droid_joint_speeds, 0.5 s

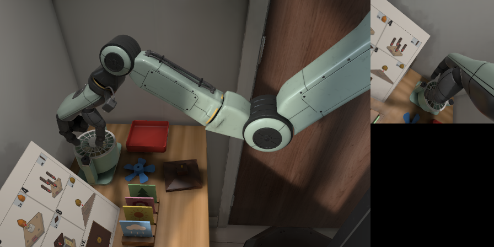R joints 11 29 88 7 -82 -10, 742 -87 933, -1 0 -100, 100 0 -1, 23, tips 19 27 148, 20 85 149, 8 53 90, -14 48 80. Torso joints 661. Base. Camera 468 411 1426, 3 -76 -65, -100 -4 0

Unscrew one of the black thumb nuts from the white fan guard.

[-0.01, 0.05, -0.27, 0.00, 0.22, -0.02, 0.80, 0.000, 0.000, 0.000, 0.000, 0.000, 0.000, 0.000, 0.000, 0.000, 0.000, 0.000, 0.000, 0.000, 0.000, 0.000, 0.000]
